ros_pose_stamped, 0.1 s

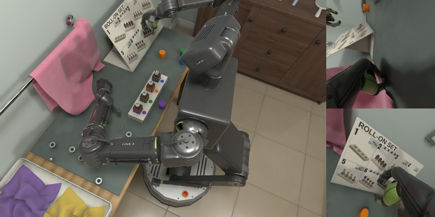R 352 -426 982, 0 1 -100, 91 -42 -1, 33, tips 15 23 124, 23 71 125, 6 71 125, -10 41 66, -21 39 60. L 533 -101 805, 70 -15 -70, 21 98 0, 4, tips 15 -33 124, 16 -60 125, 7 -43 69, -10 -41 61, -21 -40 55. Base. Camera 95 491 1836, 7 -49 -87, -97 -25 6
right_pose: {position: {x: 0.3518, y: -0.4264, z: 0.9823}, orientation: {x: -0.843, y: -0.537, z: 0.000, w: 0.003}}
right_gripper: {position: 0.0329}
right_thumb: {thumb_x: 0.0151, thumb_y: 0.0229, thumb_z: 0.1244}
right_index: {index_x: 0.0234, index_y: 0.0707, index_z: 0.1251}
right_middle: {middle_x: 0.0063, middle_y: 0.0708, middle_z: 0.1250}
right_ring: {ring_x: -0.0097, ring_y: 0.0406, ring_z: 0.0657}
right_little: {little_x: -0.0213, little_y: 0.0392, little_z: 0.0596}
left_pose: {position: {x: 0.5330, y: -0.1007, z: 0.8049}, orientation: {x: 0.095, y: 0.916, z: -0.041, w: 0.387}}
left_gripper: {position: 0.0040}
left_thumb: {thumb_x: 0.0150, thumb_y: -0.0327, thumb_z: 0.1242}
left_index: {index_x: 0.0157, index_y: -0.0599, index_z: 0.1254}
left_middle: {middle_x: 0.0068, middle_y: -0.0435, middle_z: 0.0687}
left_ring: {ring_x: -0.0098, ring_y: -0.0408, ring_z: 0.0610}
left_little: {little_x: -0.0211, little_y: -0.0402, little_z: 0.0553}
base: {forward: 0.0000, left: 0.0000, turn_left: 0.000}

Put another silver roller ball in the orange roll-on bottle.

right_pose: {position: {x: 0.3517, y: -0.4263, z: 0.9824}, orientation: {x: -0.843, y: -0.537, z: 0.000, w: 0.003}}
right_thumb: {thumb_x: 0.0152, thumb_y: 0.0227, thumb_z: 0.1244}
right_index: {index_x: 0.0236, index_y: 0.0704, index_z: 0.1250}
right_middle: {middle_x: 0.0063, middle_y: 0.0711, middle_z: 0.1258}
right_ring: {ring_x: -0.0097, ring_y: 0.0406, ring_z: 0.0655}
right_little: {little_x: -0.0211, little_y: 0.0386, little_z: 0.0593}
left_pose: {position: {x: 0.5307, y: -0.0998, z: 0.8087}, orientation: {x: 0.095, y: 0.916, z: -0.041, w: 0.387}}
left_gripper: {position: 0.0000}
left_thumb: {thumb_x: 0.0158, thumb_y: -0.0379, thumb_z: 0.1227}
left_index: {index_x: 0.0165, index_y: -0.0543, index_z: 0.1241}
left_middle: {middle_x: 0.0067, middle_y: -0.0434, middle_z: 0.0690}
left_ring: {ring_x: -0.0098, ring_y: -0.0409, ring_z: 0.0609}
left_little: {little_x: -0.0208, little_y: -0.0403, little_z: 0.0553}
base: {forward: 0.0001, left: 0.0000, turn_left: 0.000}
